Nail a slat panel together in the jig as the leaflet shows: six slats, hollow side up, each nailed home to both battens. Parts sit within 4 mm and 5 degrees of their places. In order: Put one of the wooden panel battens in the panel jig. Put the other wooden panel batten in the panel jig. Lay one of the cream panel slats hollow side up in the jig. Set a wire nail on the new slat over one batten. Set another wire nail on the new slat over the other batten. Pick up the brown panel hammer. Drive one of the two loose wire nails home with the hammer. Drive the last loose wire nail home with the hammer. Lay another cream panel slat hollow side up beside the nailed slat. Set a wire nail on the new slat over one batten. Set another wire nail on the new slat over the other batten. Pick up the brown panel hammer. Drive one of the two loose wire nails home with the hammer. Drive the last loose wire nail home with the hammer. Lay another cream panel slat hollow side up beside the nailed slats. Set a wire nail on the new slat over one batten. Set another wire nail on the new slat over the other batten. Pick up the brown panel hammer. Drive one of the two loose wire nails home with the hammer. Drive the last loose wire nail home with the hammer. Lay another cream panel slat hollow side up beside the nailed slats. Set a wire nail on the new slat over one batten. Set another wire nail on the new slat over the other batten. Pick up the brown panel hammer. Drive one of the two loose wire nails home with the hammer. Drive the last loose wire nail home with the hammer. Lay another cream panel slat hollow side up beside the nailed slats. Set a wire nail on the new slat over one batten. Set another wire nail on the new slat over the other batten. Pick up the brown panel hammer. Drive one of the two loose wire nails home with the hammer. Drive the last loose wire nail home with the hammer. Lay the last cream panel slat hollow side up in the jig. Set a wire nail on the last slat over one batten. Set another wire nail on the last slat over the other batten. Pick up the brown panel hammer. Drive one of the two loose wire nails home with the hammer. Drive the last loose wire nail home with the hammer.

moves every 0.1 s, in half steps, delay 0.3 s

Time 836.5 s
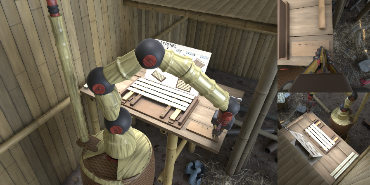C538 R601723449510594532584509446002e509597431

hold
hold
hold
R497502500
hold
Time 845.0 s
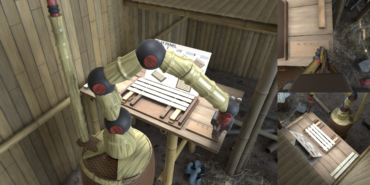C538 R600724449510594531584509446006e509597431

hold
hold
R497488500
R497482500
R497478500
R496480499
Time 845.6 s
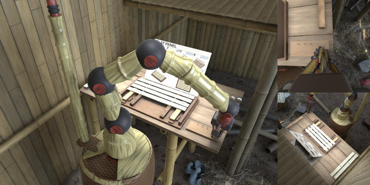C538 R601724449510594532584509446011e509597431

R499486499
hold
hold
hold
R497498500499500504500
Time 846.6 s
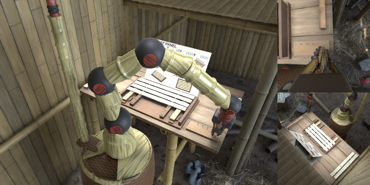C538 R600721449507595531584511446011e510596432

R497504500495498514500
R499508501
R499512501499500501500
R497512500
R499508499
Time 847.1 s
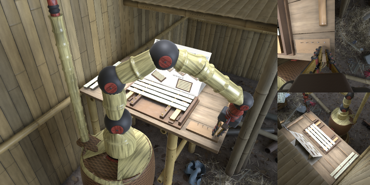C538 R601722449486597522581524447011e522599433

hold
hold
hold
hold
hold
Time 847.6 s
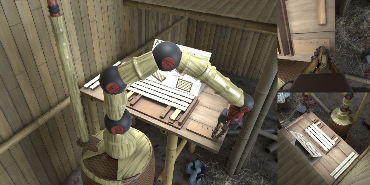C538 R602725449485597522581524447011e524600433

hold
R497498500
R496498502500500500489
hold
hold
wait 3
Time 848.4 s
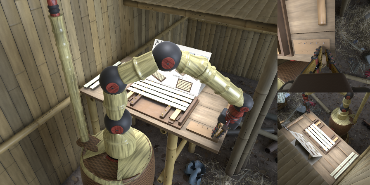C538 R601725449486597522581524447011e524600433

hold
hold
hold
hold
hold
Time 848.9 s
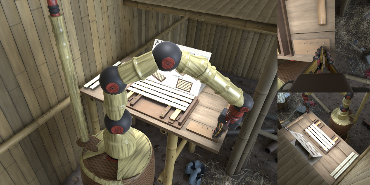C538 R601725449486597522581524447003e524600433

hold
R497486500
R497474500
R497460500
R493450502
R482436514
R465428531
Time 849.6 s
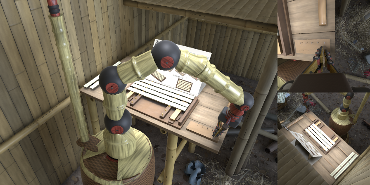C538 R601722449486597522581524447002e523599433

R441450552499500499500
R422480567
R414498576499500499500
R416498578
R414496576
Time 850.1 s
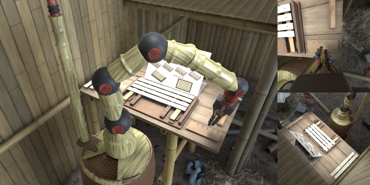C538 R592709457487597521581522446002e511592435

R413496575500500500500
R413498575
R414498576501498499500
R414498576501498499500
R414498576499500499500
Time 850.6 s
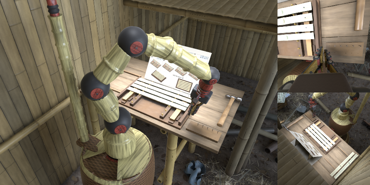C538 R570709478489598519582520446002e493588439

R414498576
R417498576501500499500
R417498576
R415498575500500500500
R417496576500500500500
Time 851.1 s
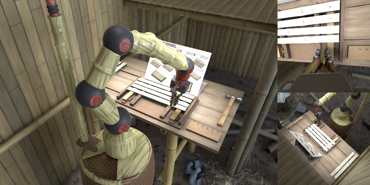C538 R550709496491598517582517446002e481586438

R417498576
R417498576503500500500
R415498575500500500500
R417496576
R416498578500500500500
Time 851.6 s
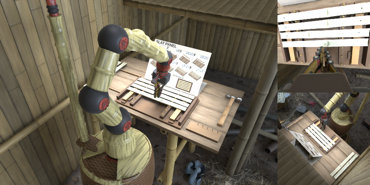C538 R526709519493598516583515446002e476585437

R417498576
R417496576
R422496573503500500500
R430500564501500499500
R453512544
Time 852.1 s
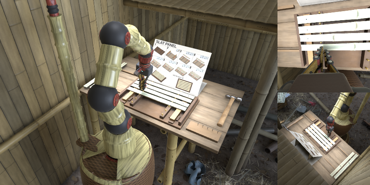C538 R505709537495599515583512445002e477585444

R476520521
R493516505
R500504500
Re500520500
hold
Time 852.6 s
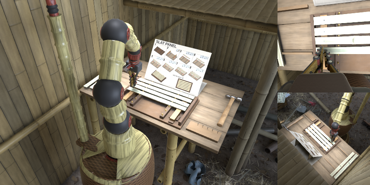C538 R490712551496599515583512445002e477586454

hold
hold
hold
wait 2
R504496496
Re501510501
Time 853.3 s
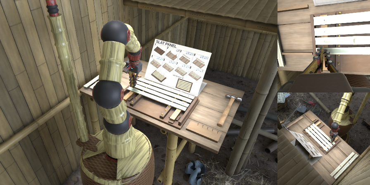C538 R490712551496599516583512445002e477588454

hold
R500498497
hold
hold
R501500499502500504500
R500506500502500507500
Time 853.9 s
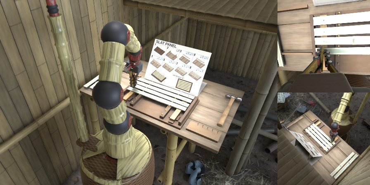C538 R490712551496599516583512445002e477588453

R500508500502500507500
R499508499
R500506497
R498506496
R498508496
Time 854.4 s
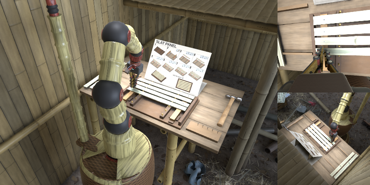C538 R490714551493598516583515446002e478589454

hold
hold
hold
hold
hold
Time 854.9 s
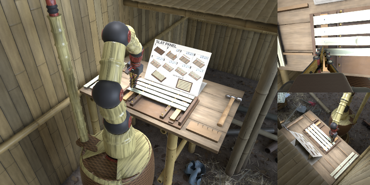C538 R490715552492598517582516446002e478589454

hold
R500508494502500504500
R500510494505500510500
R501512493508500512500
R501512493508500512500
R500514494506500511500
R498514496503500508500
